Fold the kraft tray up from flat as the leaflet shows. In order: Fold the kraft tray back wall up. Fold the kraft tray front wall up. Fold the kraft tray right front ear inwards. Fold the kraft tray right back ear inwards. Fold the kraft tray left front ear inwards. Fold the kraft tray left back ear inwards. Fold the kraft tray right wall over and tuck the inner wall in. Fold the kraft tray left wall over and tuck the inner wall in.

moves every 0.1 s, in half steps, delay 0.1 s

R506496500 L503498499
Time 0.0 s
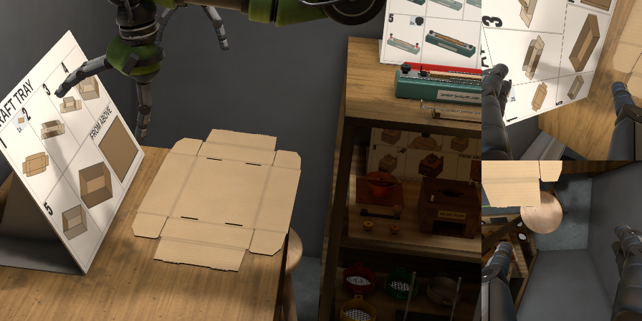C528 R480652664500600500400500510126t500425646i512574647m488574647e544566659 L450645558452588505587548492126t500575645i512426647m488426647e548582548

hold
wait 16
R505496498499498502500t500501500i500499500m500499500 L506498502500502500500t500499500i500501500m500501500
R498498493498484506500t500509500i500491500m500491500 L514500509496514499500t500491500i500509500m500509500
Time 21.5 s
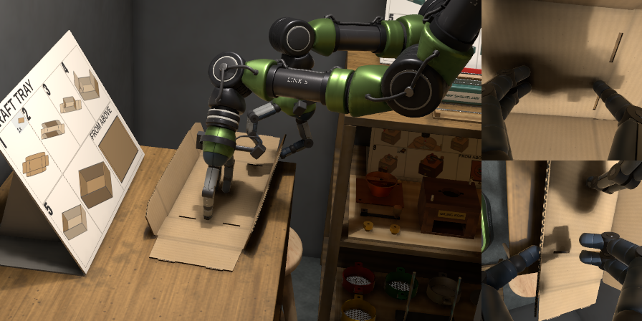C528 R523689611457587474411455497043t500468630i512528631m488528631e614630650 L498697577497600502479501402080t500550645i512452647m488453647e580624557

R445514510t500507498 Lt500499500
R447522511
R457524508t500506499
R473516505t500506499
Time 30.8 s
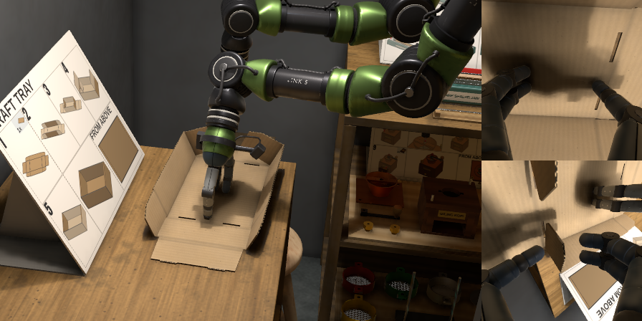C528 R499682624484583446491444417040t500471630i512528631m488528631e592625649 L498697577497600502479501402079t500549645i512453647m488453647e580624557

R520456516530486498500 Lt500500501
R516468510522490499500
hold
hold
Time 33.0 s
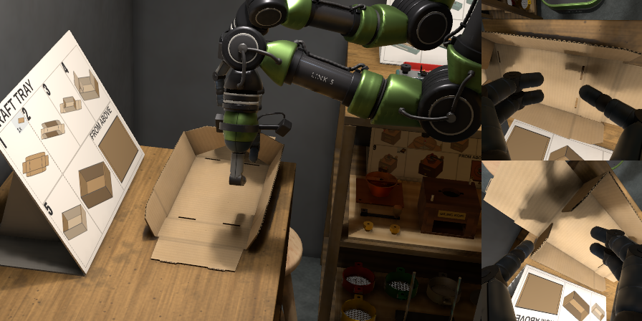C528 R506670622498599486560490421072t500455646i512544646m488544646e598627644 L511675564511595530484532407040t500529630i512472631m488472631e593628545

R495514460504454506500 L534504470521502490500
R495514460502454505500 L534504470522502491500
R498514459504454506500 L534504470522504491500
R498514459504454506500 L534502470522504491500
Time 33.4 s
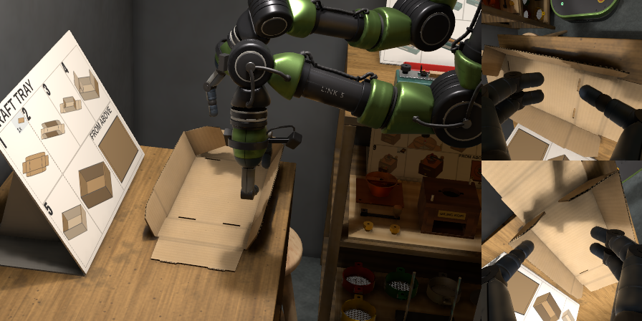C528 R505672614498599489582495443072t500455646i512544646m488544646e599627643 L518675558517589543485546412040t500529630i512472631m488472631e596629543

R498512459504454506500 L534502470521504490500
R497530467503462503500 L530512475520502492500
R499564480 L521528482519500494500
R501592492 L510542489517500495500
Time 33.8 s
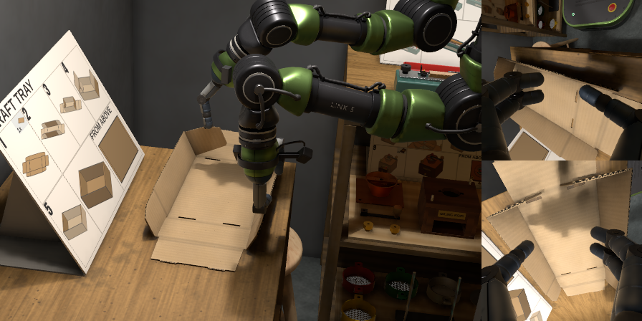C528 R504675607498600492594499466072t500455646i512544646m488544646e600627642 L523676553523581554486557419040t500529630i512472631m488472631e599629541

R503600499499498502500 L505546493511500498500
R504594501 L501546496
R504586501 L503544499502500501500
R504568501 L504534501
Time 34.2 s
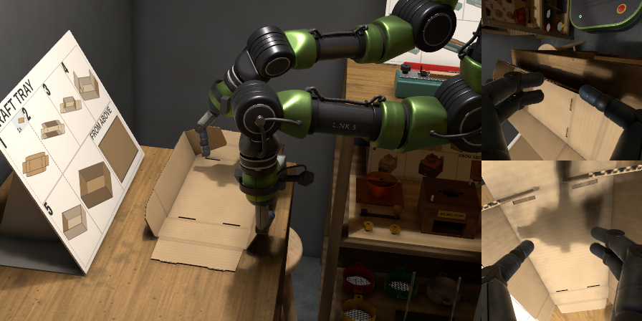C528 R504691606499600492595499470072t500455646i512544646m488544646e599627642 L524683551524576560487564424040t500529630i512472631m488472631e599629541

R502538501 L502520501
L501508503500500500500
Rt500499500
R504520501i500499502 L497500501
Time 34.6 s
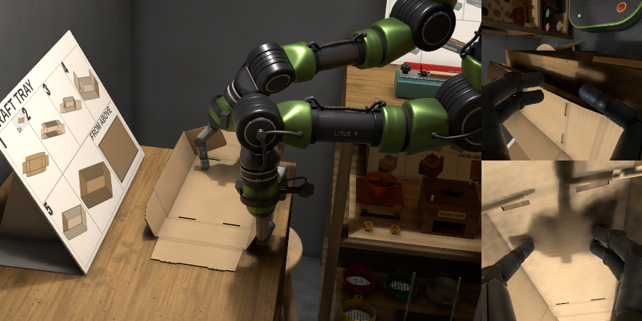C528 R503697606498600492595500470073t500455645i512545645m488544646e598626641 L525688551524576561487564425040t500529630i512472631m488472631e599629541

hold
Ri500498503
R506520502t500498501
L500500500
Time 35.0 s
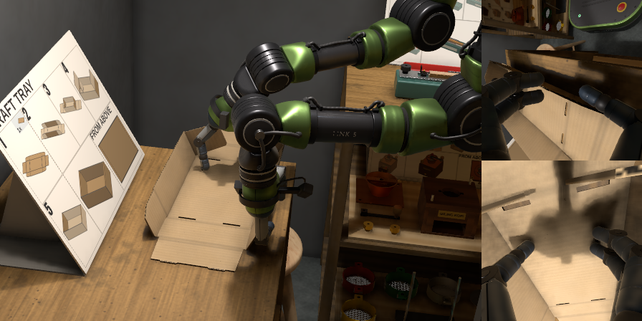C528 R503697606498600492595499470072t500456645i512546645m488544646e598626641 L525688552524576561487564425040t500529630i512472631m488472631e599629541

Ri500497503 L497500501
hold
Rt500497501i500497503 L497500501
hold
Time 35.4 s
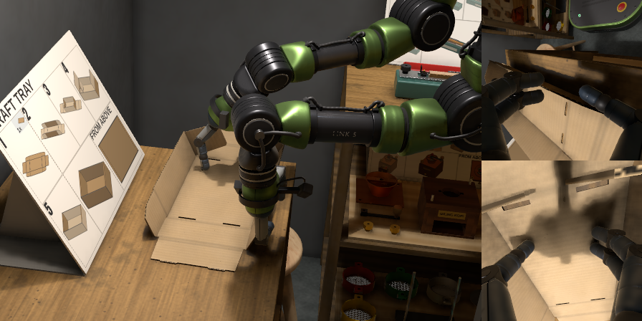C528 R503697606499600492595499470072t500455645i512545646m488544646e598626641 L525688552524576561487564425040t500529630i512472631m488472631e599629541

hold
Ri500497502 L467502503
L437504509
Rt500497500 L413496528501496504500
L414490548502494507500
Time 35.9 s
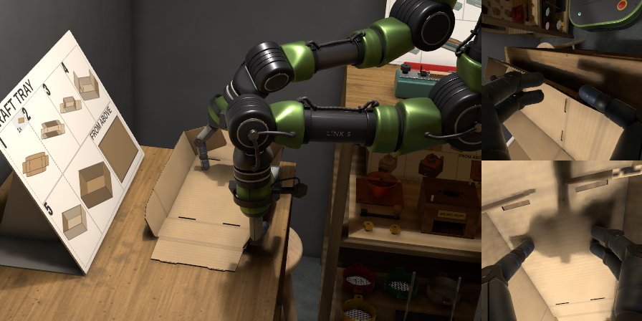C528 R503697606499600492595499470072t500455646i512544647m488544646e598626641 L521688552524576561487564425040t500529629i512472631m488472631e594629540

L432488575502490513500
L457494595502488513500
L494504604502494507500
Rt500496500 L525512601501502498500
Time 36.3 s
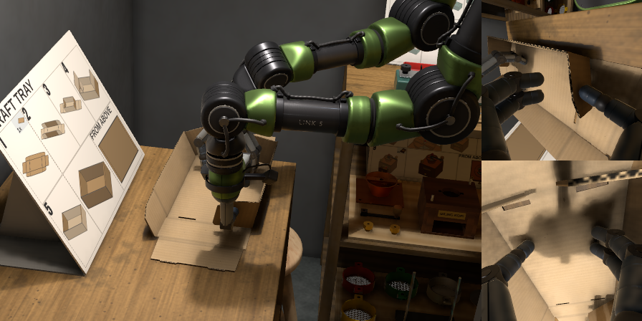C528 R503697606499600492595499470072t500455646i512545647m488544646e598626641 L508687563517576562487564424040t500529630i512472631m488472631e587627542

L547520581500508489500
Ri500497501 L551524559498510487500
L541522534498508489500
L528516517
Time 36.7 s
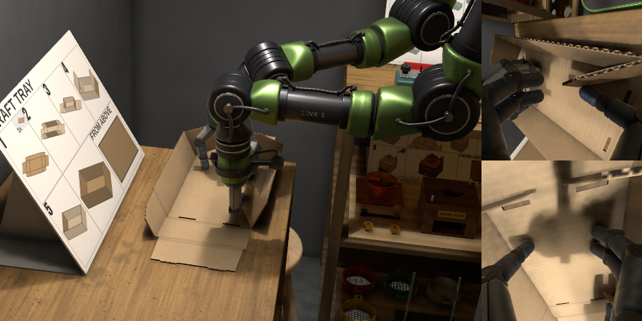C528 R503697606499600492595498470072t500455646i512545647m488544646e597626641 L514690577521576561487564424040t500529629i512472631m488472631e589627545

Rt500496500
hold
Ri500496502
Rt500496500 L493498495501500503500
